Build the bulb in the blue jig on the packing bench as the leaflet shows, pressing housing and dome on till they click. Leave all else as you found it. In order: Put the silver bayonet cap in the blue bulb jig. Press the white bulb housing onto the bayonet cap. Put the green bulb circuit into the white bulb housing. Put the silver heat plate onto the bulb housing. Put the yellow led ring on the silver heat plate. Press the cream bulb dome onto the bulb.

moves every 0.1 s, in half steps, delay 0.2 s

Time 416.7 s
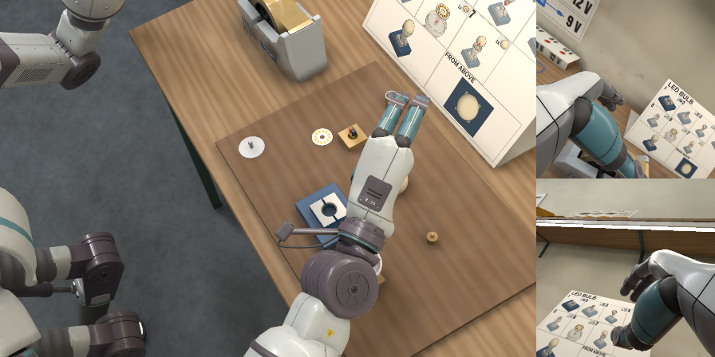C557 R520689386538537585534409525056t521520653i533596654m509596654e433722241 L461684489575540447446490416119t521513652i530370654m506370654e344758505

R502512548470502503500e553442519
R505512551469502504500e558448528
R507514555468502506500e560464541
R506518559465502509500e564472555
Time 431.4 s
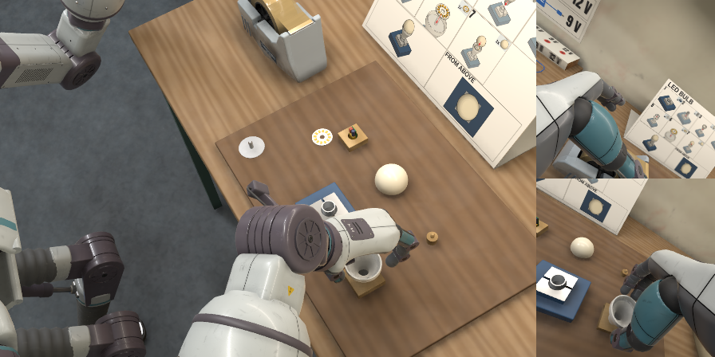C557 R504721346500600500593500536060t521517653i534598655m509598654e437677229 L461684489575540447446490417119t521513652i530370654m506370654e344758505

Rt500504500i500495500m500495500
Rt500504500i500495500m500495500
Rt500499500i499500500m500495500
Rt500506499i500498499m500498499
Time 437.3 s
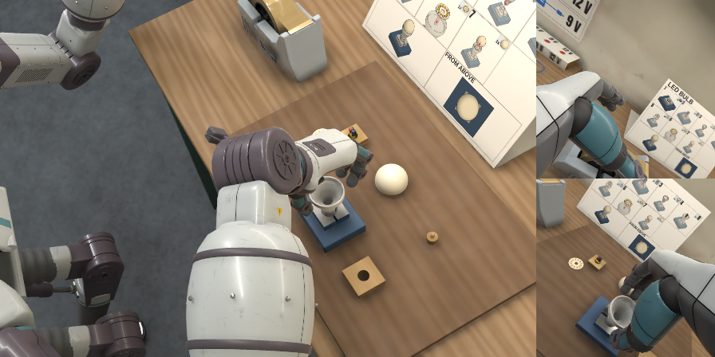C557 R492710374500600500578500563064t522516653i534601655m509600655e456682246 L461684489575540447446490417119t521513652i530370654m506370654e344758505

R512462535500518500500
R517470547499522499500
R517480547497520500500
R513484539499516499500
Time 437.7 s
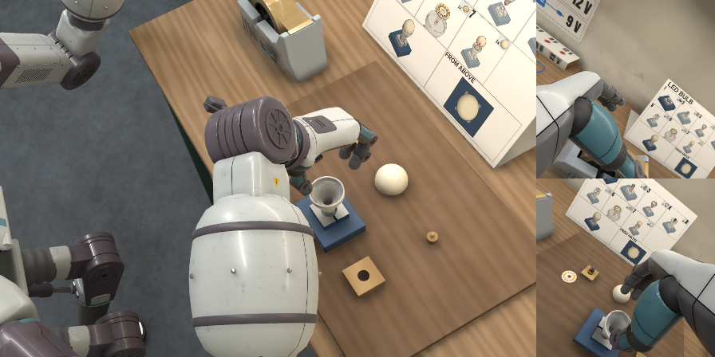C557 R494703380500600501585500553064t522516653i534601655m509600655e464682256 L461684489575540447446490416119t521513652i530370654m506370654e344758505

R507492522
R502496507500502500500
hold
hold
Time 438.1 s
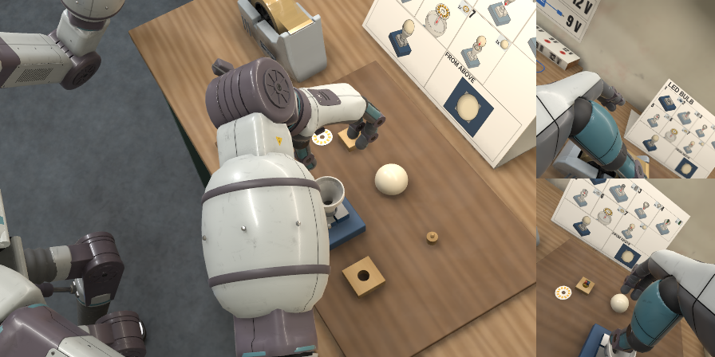C557 R496700386500600500589500546064t522516653i534601655m509600655e470682263 L461684489575540447446490417119t521513652i530370654m506370654e344758505

hold
Rt500497501i499504501m499494498
Rt499488501i495514501m498478486
Rt500480501i493518501m498462465
Rt501479499i493521498m500463450
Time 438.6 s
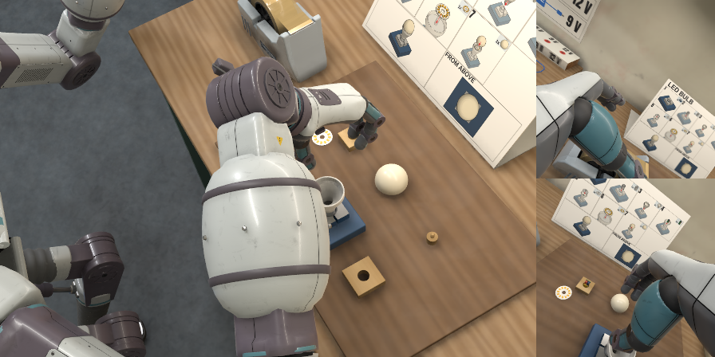C557 R496700386500600500588500547066t521514654i533604655m508596653e470682263 L461684489575540447446490417119t521513652i530370654m506370654e344758505

Rt501483497i493514497m500481459
Ri495508497m501493476
Rm501499490
hold
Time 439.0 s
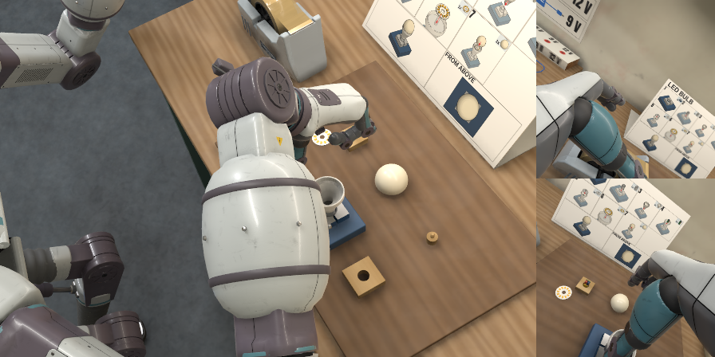C557 R496700386500600500588500547083t522488652i523628653m508556598e470682263 L461684489575540447446490417119t521513652i530370654m506370654e344758505

hold
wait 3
R505504513t499509501i499496500
R511508529t499512501i499493500e515500525
R517522550t500514501i500491500
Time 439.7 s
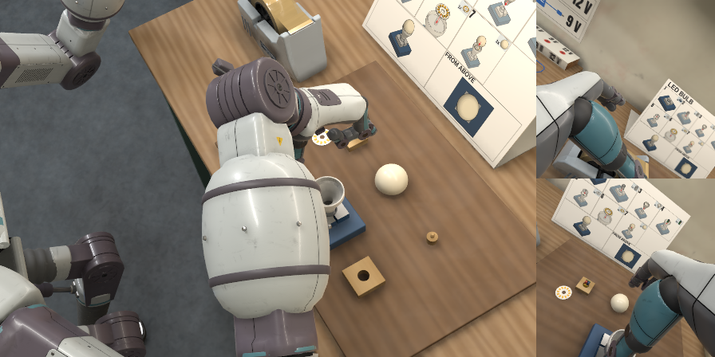C557 R496700386500600500588500547083t522487652i522625654m508555593e470682263 L461684489575540447446490417119t521513652i530370654m506370654e344758505

R522536565t500512500i500492499
R525552577t500511500i500492499
R528560579t500511500i500491500
R523558572t500511500i500490500
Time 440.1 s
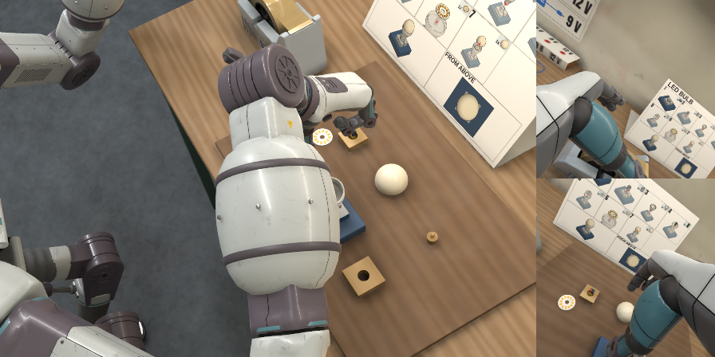C557 R500706397499600500588501547059t521504653i522613655m508555593e476686276 L461684489575540447446490416119t521513652i530370654m506370654e344758505

R517550559t500511500i500490500e515524549
R510540539t500511500i500490500e509516529
R505530524t500510500i500490500
R502516510t500509500i500489500
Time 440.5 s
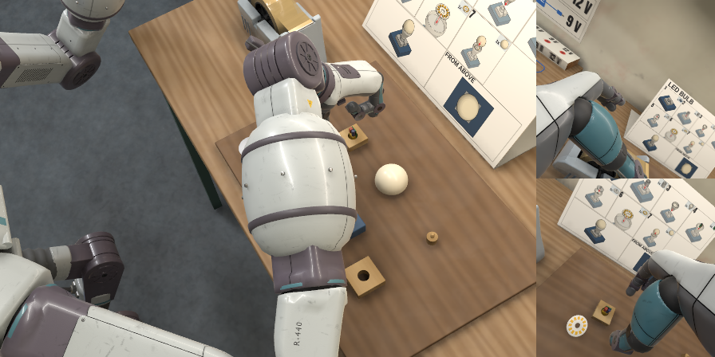C557 R504718412499600499588501547040t521518653i522600655m508555593e480692288 L461685489575540447446490416119t521513652i530370654m506370654e344758505

Rt500508500i501489500
R500500500t500508500i501489500
Rt500507500i500495500
Rt500502500i500496500
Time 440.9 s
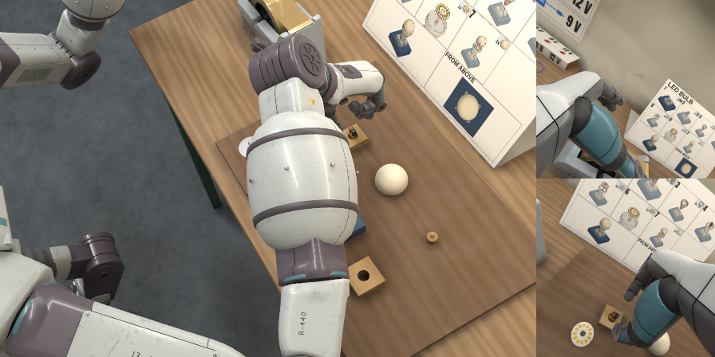C557 R505721414500600500589500547022t521529653i522587655m508555593e480693288 L461684489575540447446490417119t521513652i530370654m506370654e344758505

Rt500503500
Rt501504499i501493499m500500499
R500506500t500501500i500498500
R500516500
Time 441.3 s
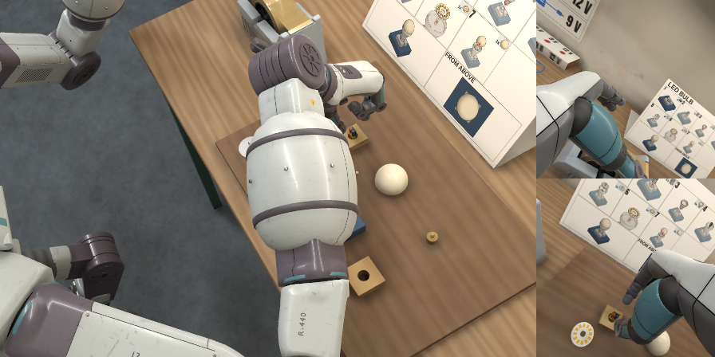C557 R505721414500600500588500547014t521534653i523582655m508555593e480693288 L461684489575540447446490417119t521513652i530370654m506370654e344758505

R497526500t500508498i501492498m500500498
R497532500t500499500i500500501m500500501
R500526500t500499500i500501500
R500518500t500498501i500505501
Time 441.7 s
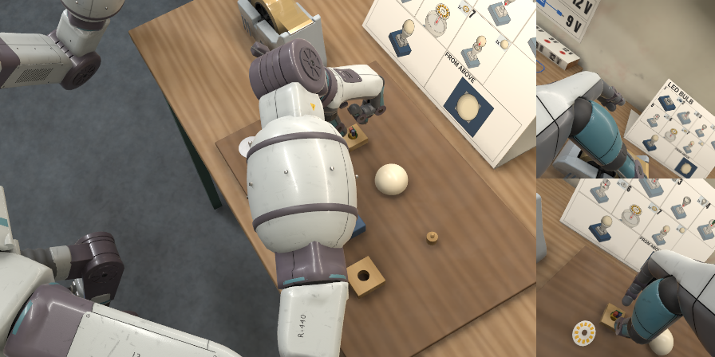C557 R504725414500600500588500547006t522538652i524575654m508555591e479696288 L461684489575540447446490417119t521513652i530370654m506370654e344758505

Ri500502500
hold
hold
Rt500502500i500497500
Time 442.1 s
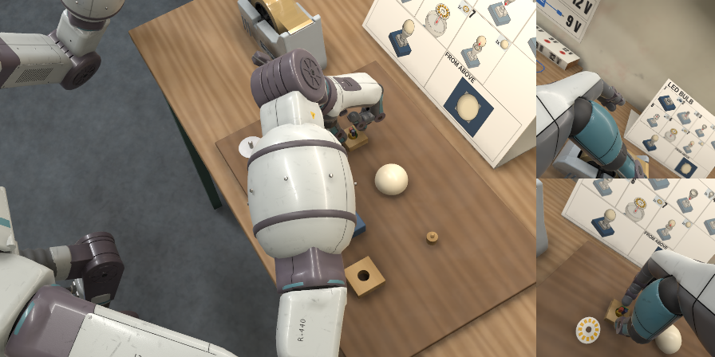C557 R504728414500600500588500547010t521536653i524579655m508555593e479697288 L461684489575540447446490417119t521513652i530370654m506370654e344758505

Rt500504500i500495500
Rt500504500i500495500
Rt500504500i501495500
Rt500503500i501495500
Rt500503500i501495500
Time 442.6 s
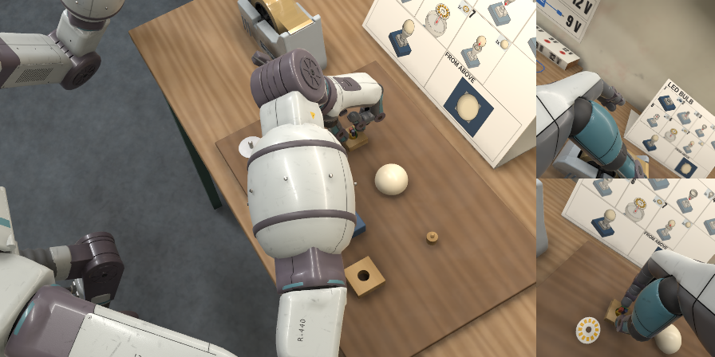C557 R504728414500600500588500547005t522540653i524575655m508555593e479697288 L461684489575540447446490417119t521513652i530370654m506370654e344758505

Rt499503500i500495500
Rt499504500i500495500
R500496500t500501500i500498499m500500499
R500482500t501504499i501495498m500499498
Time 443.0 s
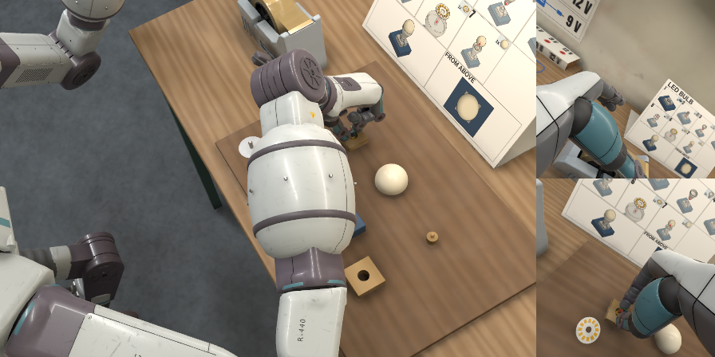C557 R504728414500600500588500547000t521543653i524569656m508555593e479697288 L461684489575540447446490417119t521513652i530370654m506370654e344758505

R500466494t502508497i502492496m500499496
R493454481501496499500i502491497m500499496e499472480
R487446458501492499500t501509497i501491497m500500496
R480440433501492499500t501508498m500500496
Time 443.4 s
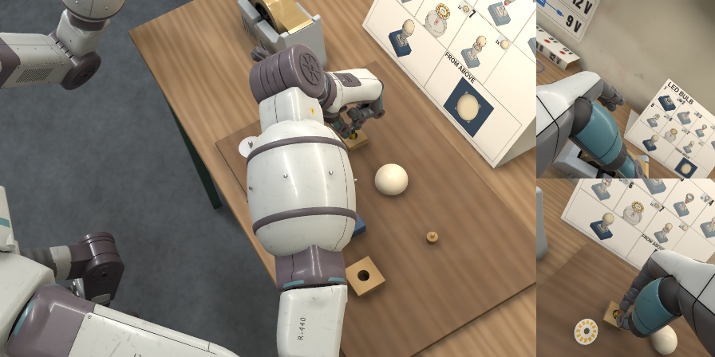C557 R504723413500600500588500547000t521544653i525568655m508554590e479694286 L461684489575540447446490417119t521513652i530370654m506370654e344758505

R476440416501492499500m500500496
R474442409501490499500m500500496
R474448409501490499500e451462405
R474454409501490499500t502508498m500500496
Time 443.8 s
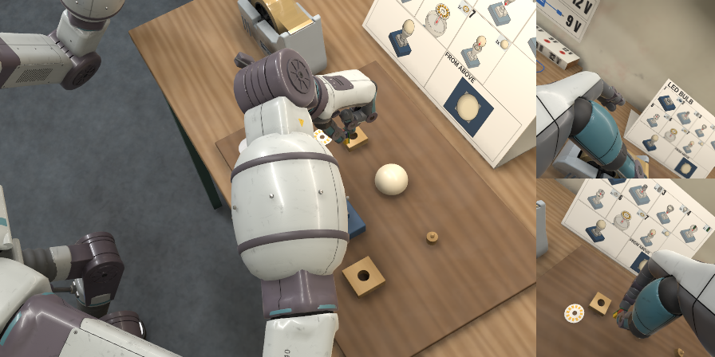C557 R501712401502600501586498552000t521545653i525568655m508554586e475689274 L461684489575540447446490417119t521513652i530370654m506370654e344758505

R475464415500490500500
R478480426500490500500m500501497
R485494446501490501500
R491506468501492501500m500501498
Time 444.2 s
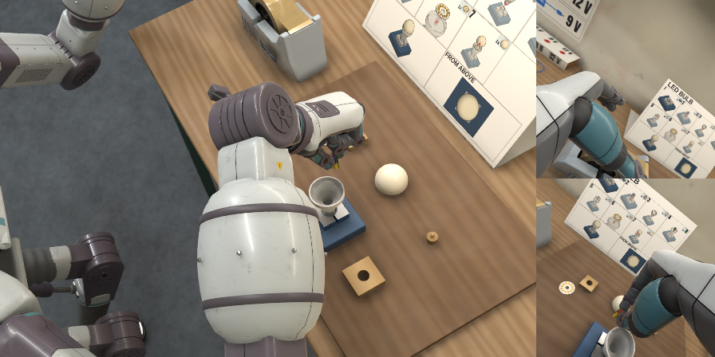C557 R494702380504600503581495559000t521545653i525568655m508554581e461681250 L461684489575540447446490417119t521513652i530370654m506370654e344758505

R495510485500494500500
hold
hold
hold
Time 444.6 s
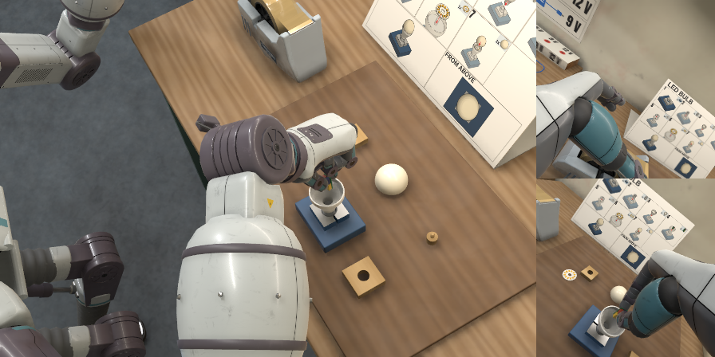C557 R493703374504600503578494563000t521545653i525568655m508555579e455680244 L461684489575540447446490417119t521513652i530370654m506370654e344758505

R500510500
R499522499
R499530499
R500530500
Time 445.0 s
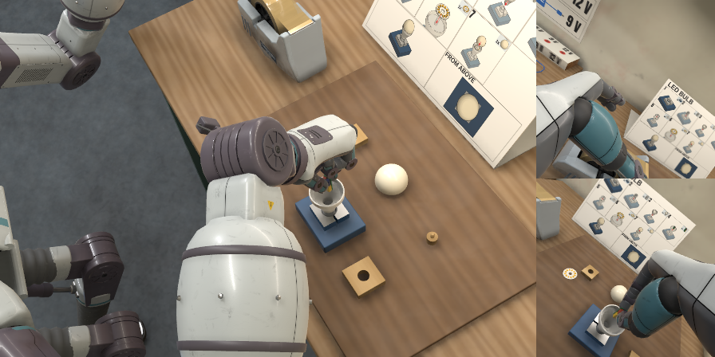C557 R493704374504600503578495563000t521545653i525568655m508555579e455681244 L461684489575540447446490417119t521513652i530370654m506370654e344758505

R500524500
R500516500
R500510500
hold
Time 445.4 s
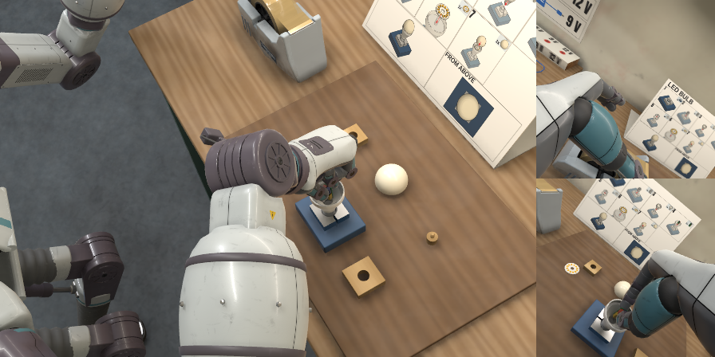C557 R492710374504600503578495563000t521545653i525568655m508555579e454683243 L461684489575540447446490417119t521513652i530370654m506370654e344758505

hold
hold
R500498500t501504499i501496499
R499498501t500501500i500499500
Rt500499500i500501500
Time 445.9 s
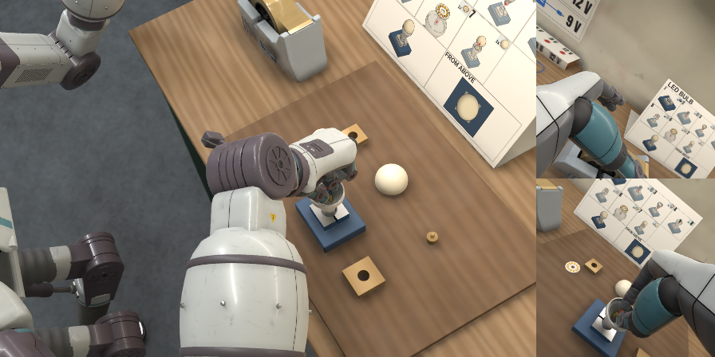C557 R492710374504600503578495563000t521545653i525568655m508555579e454683243 L461684489575540447446490417119t521513652i530370654m506370654e344758505

Rt500499500
Rt500499500i500501500
Rt500499500i500501500
hold
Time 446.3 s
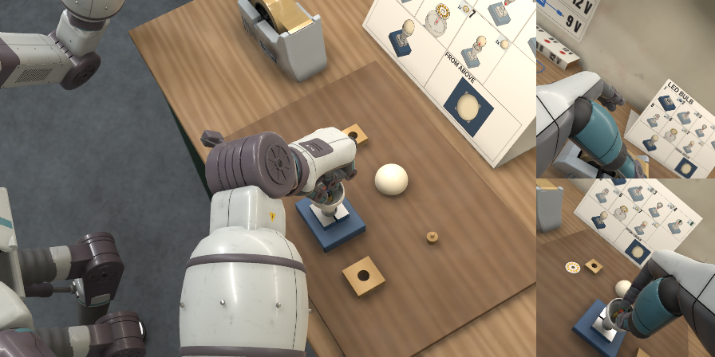C557 R492710374504600503578495563000t521543653i524570655m508555579e454683244 L461684489575540447446490417119t521513652i530370654m506370654e344758505

hold
Ri499502500m500500502
Ri499503500m500497505
Rt501501500m500499508
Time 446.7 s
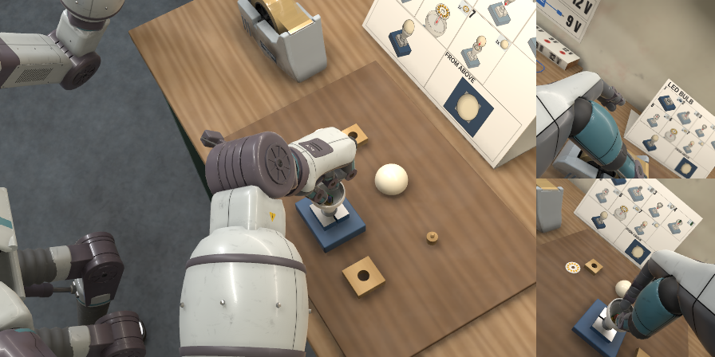C557 R492710374504600503578495563000t521542653i524571655m508555579e454683244 L461684489575540447446490417119t521513652i530370654m506370654e344758505

Rm500500505
Rm500500503
R500490500m500500503
R499474501e504486498
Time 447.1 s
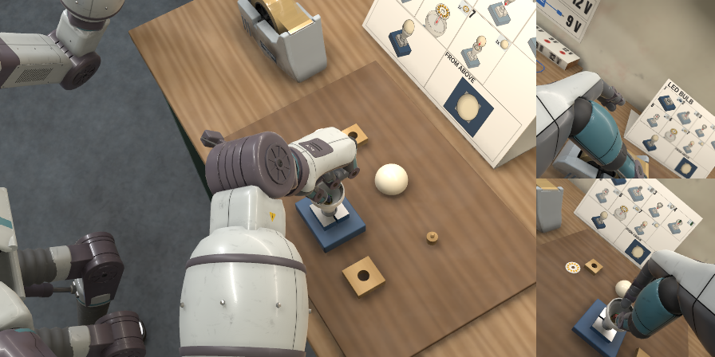C557 R492710374504600503578495563000t522543653i524573655m509554586e454683244 L461684489575540447446490417119t521513652i530370654m506370654e344758505

R484474518500498500500m500500503
R464492543499496501500m500500503
R448512566499494501500m500500503
R439524580497492503500m500501503
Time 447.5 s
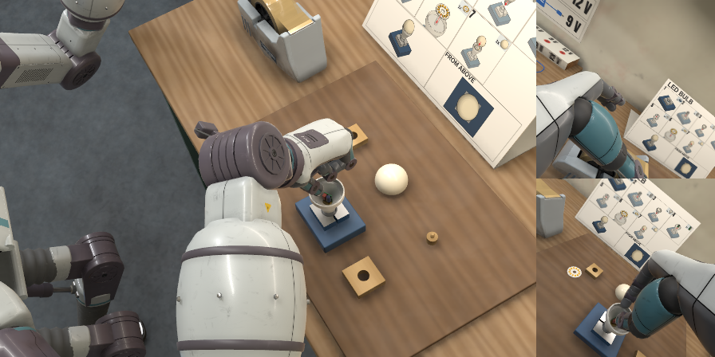C557 R488706378504600503577495564000t522543653i524573655m509554590e458682247 L461684489575540447446490416119t521513652i530370654m506370654e344758505

R431532586497492503500e560528586
R426536587499492501500e557528595
R429538584499492501500e552532598
R432540581499492501500e546536598
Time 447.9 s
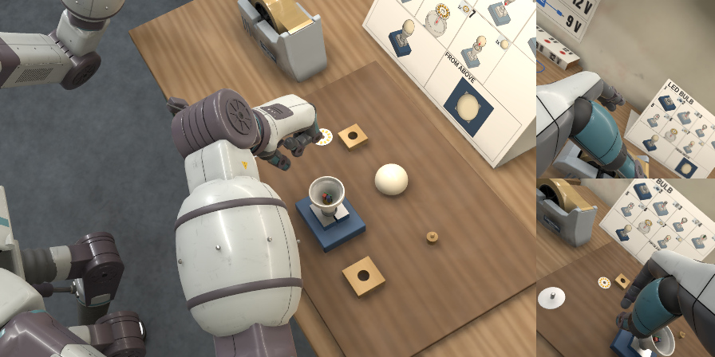C557 R476712393502600502574497568000t522543653i524573655m509554593e467687260 L462684489575540447446490416119t521513652i530370654m506370654e344758505

R440538572499492501500
R451534561499492501500
R463528544499494501500
R475524528499496501500
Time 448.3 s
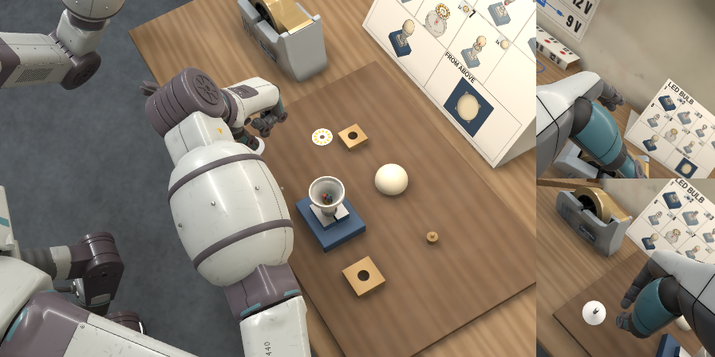C557 R461721411501600501569499572000t522543653i524573655m509554593e478695285 L461684489575540447446490416119t521513652i530370654m506370654e344758505

R487516515
R495508506501498501500
hold
hold
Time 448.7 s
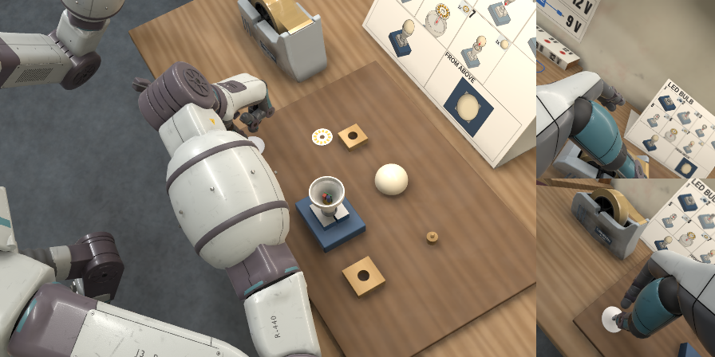C557 R458724415500600500568500574000t522543653i524573655m509555593e479699290 L461684489575540447446490417119t521513652i530370654m506370654e344758505

R501508499t500498500i500502500
R503518497t500495500i500505500
R503526497t500495500
R500530497e494510492
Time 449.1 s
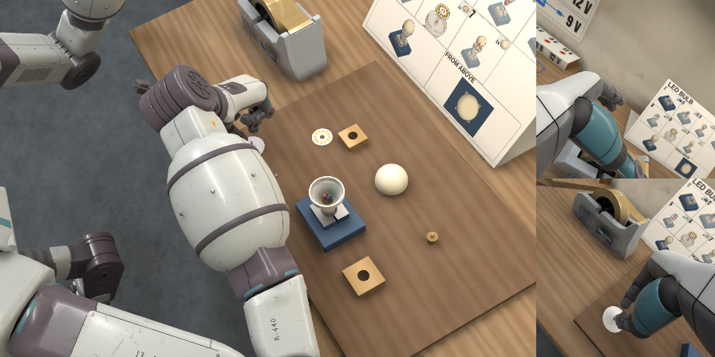C557 R458726415500600500567500574003t522541653i524575655m509555593e479700289 L461684489575540447446490417119t521513652i530370654m506370654e344758505

R500524500
R500514500
R500506500
R500502500
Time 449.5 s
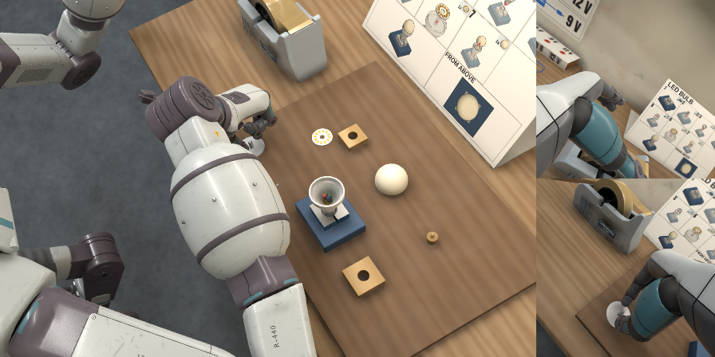C557 R458731415500600501567500574008t521538653i524578655m509555593e478702288 L461684489575540447446490417119t521513652i530370654m506370654e344758505

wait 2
Rt500503500i500496500
Rt500505500i500494500
Ri500494500
Rt500504500i501494500
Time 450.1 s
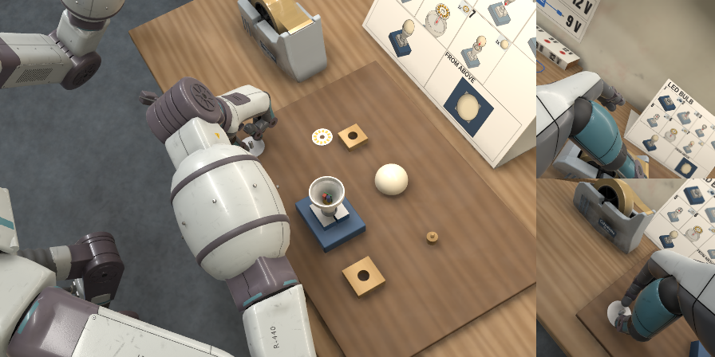C557 R458731415500600501567500574006t522539653i524576655m509555593e478702288 L461684489575540447446490417119t521513652i530370654m506370654e344758505

Rt500503500i501494500
Rt500503500i501494500
Rt499500500i500498499
Rt500504499i501495498m500500499
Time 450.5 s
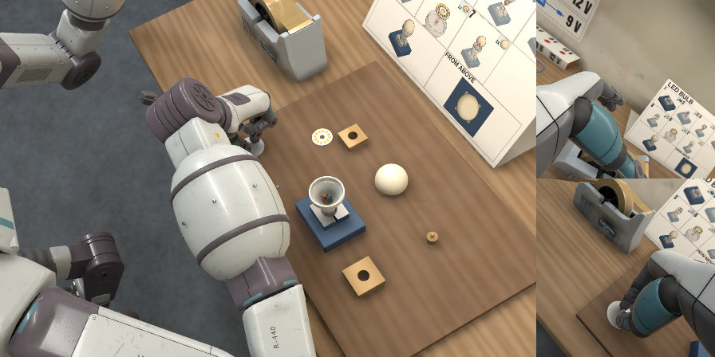C557 R458731415500600501567500574000t522544653i525569656m509555593e478702288 L461684489575540447446490417119t521513652i530370654m506370654e344758505

Rt501508498i501492497m500499496
Rt501510497i501491497
R503494497m500500496
R507484493t502510497i502490497m500500496
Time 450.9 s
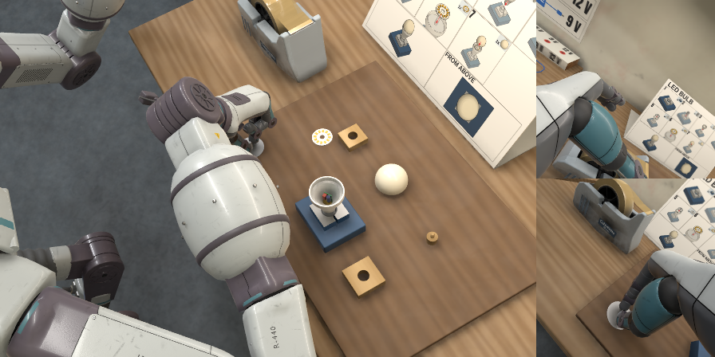C557 R458731415500600501567500574000t521544653i525568655m509554590e478702288 L461684489575540447446490417119t521513652i530370654m506370654e344758505

R515470481m500500496
R525458469m500500496
R539450454
R550446442m500500496e477454430
